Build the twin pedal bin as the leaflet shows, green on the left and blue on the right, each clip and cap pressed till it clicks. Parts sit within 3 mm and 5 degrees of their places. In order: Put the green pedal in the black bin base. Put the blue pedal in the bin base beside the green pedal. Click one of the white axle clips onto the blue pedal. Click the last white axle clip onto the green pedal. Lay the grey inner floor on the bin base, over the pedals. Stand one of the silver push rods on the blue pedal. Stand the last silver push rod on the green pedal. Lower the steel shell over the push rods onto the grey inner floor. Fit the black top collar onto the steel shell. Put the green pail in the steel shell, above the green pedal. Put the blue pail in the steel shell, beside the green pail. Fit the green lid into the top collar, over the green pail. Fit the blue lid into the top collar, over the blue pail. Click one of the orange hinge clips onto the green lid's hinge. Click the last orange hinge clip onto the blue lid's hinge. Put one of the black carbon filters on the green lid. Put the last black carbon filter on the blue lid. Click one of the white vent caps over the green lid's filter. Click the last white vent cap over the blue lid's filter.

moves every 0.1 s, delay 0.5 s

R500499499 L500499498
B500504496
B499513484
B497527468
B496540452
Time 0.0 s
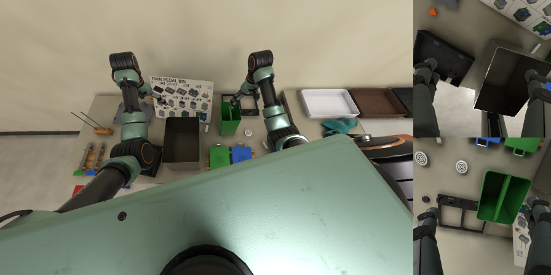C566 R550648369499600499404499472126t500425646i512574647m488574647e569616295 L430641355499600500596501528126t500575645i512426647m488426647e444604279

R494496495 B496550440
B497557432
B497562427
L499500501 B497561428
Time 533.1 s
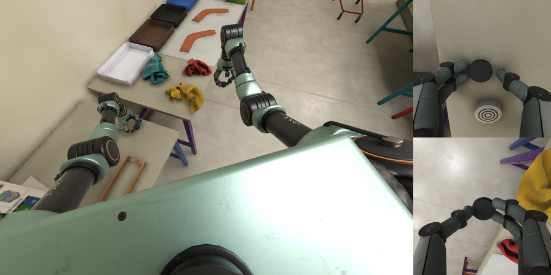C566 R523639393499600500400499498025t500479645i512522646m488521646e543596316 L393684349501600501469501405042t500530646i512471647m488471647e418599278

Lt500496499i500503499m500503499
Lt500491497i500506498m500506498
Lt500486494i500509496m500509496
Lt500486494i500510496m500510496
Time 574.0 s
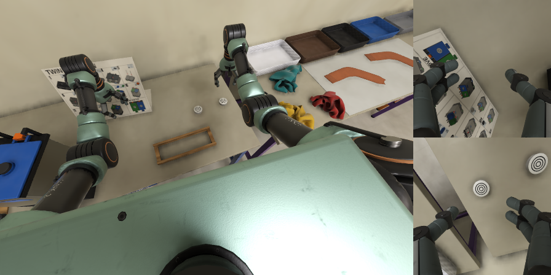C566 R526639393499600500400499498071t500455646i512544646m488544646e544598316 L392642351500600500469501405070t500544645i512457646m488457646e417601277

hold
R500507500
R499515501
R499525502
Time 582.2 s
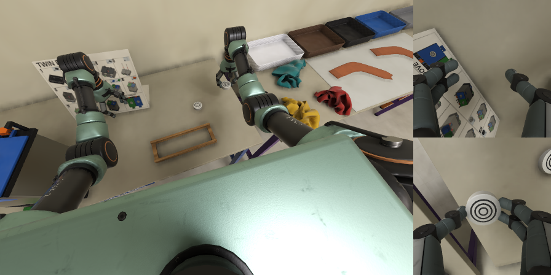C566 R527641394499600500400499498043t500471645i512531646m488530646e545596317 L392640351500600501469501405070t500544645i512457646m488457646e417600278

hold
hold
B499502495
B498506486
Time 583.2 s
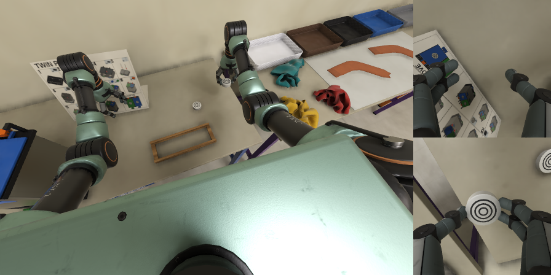C566 R527637394499600500400499498043t500471645i512531646m488530646e544595317 L392640351500600500469501405070t500544645i512457646m488457646e417600277

B491534428
B490536423
B490537419
B490538418
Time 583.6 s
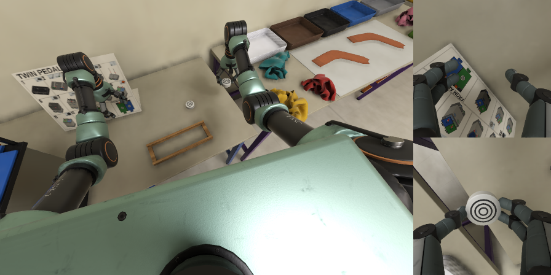C566 R527637395499600500400499498043t500471645i512531646m488530646e545595318 L392640351500600501469501405070t500544645i512457646m488457646e417600278

B490539417
B489540414
B490539416
B490538419
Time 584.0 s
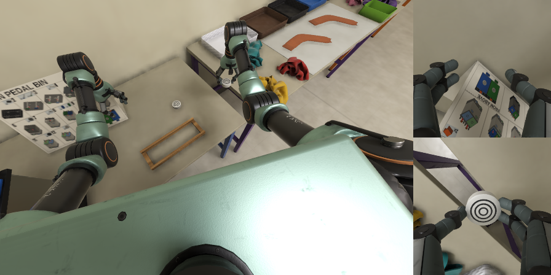C566 R527637395499600500400499498043t500471645i512531646m488530646e545595318 L392640351500600501469501405070t500544645i512457646m488457646e417600278

B490537422
B491533429
B491532432
B492529438
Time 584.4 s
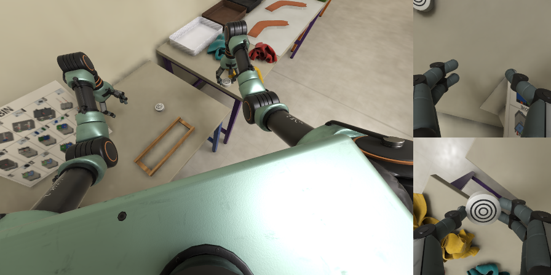C566 R527637395499600500400499498043t500471645i512531646m488530646e545595318 L392640351500600500469501405070t500544645i512457646m488457646e417600278

B493524448
B494520456
B495516465
B496511476
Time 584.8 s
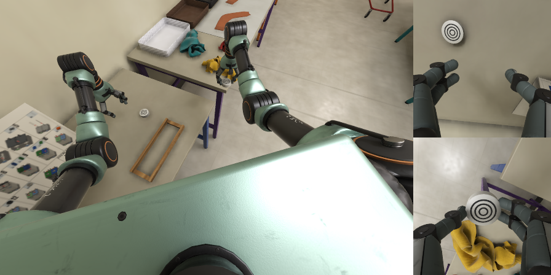C566 R527637395499600500400499498043t500471645i512531646m488530646e545595318 L392640351500600500469501405070t500544645i512457646m488457646e417600278

B498507485
hold
hold
hold
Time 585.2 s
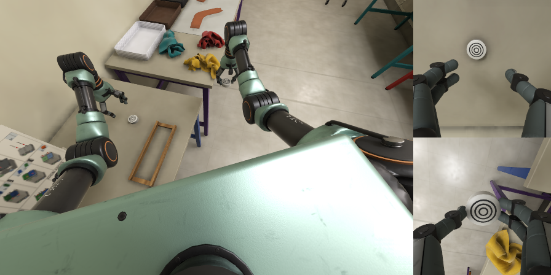C566 R527637395499600500400499498043t500471645i512531646m488530646e545595318 L392640351500600501469501405070t500544645i512457646m488457646e417600278

hold
hold
hold
hold
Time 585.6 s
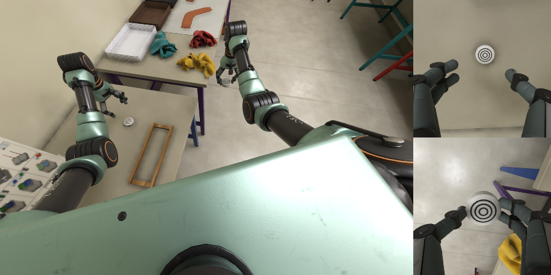C566 R527637395499600500400499498043t500471645i512531646m488530646e545595318 L392640351500600501469501405070t500544645i512457646m488457646e417600278

hold
L500503498t500502500i500499500m500499500
L499508497
L498516495t500501500
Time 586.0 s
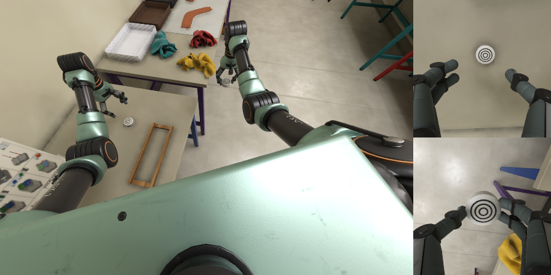C566 R527637395499600500400499498043t500471645i512531646m488530646e545595318 L392640351500600501469501405070t500544645i512457646m488457646e417600277

L498521494
L498525494
L498525495
L499526496
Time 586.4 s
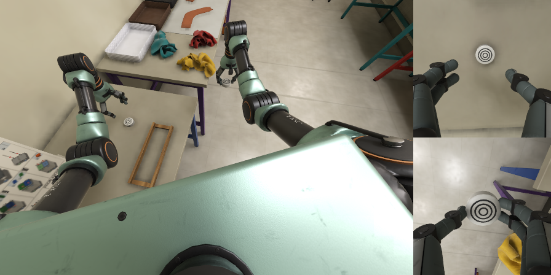C566 R527637395499600500400499498043t500471645i512531646m488530646e545595318 L392641351500600501469501405071t500545646i512457646m488457646e417600277

L499527497
Rt500520494m500482495 L500522499
L501517499
L501512499
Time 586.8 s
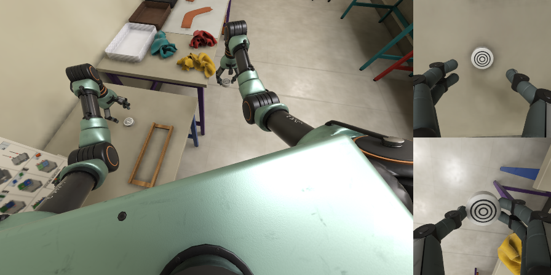C566 R527637395499600500400499498043t500471645i512531646m488530646e545595318 L391650349500600500469501405072t500545646i512456646m488456646e417603275

L501508499
hold
hold
hold
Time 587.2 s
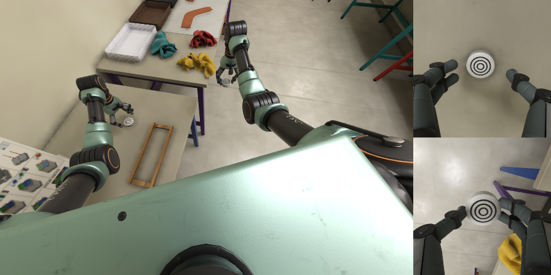C566 R527637395499600500400499498043t500470645i512531646m488530646e545595318 L391661349500600500469500405072t500545646i512456646m488456646e417604273

L500500499
L499501499
L498501499
L498502499
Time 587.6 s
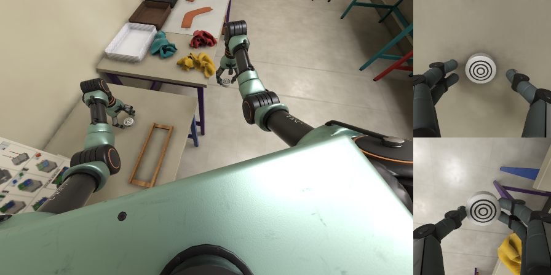C566 R527637395499600500400499498043t500470645i512531646m488530646e545595318 L391664349500600501469501405072t500545646i512456646m488456646e418604273

L499502499
L499501499
hold
L500499499
hold
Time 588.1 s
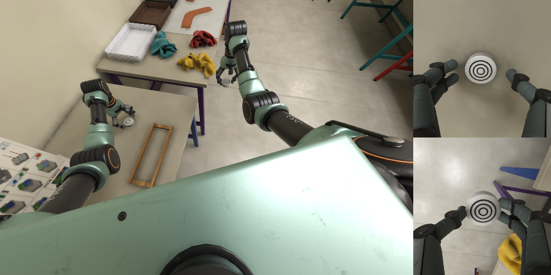C566 R527637395499600500400499498043t500470645i512531646m488530646e545595318 L390665349500600501469501405072t500545646i512456646m488456646e417604274

hold
hold
R500500499 L501500499
R500501499 L501501499
